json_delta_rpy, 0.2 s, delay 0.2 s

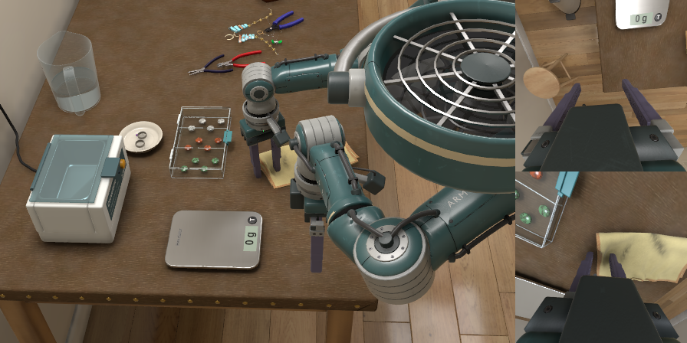R 390 -175 13, -4 -1 -100, -90 -43 4, 31. L 290 129 161, 0 0 -100, 0 -100 0, 80. Camera 304 817 1046, 7 -69 -72, -100 -6 -4

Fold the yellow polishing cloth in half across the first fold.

{"right": {"position": {"x": -0.2, "y": -0.3, "z": 2.1}, "rotation": {"roll": 0.2, "pitch": 0.0, "yaw": 0.0}}}
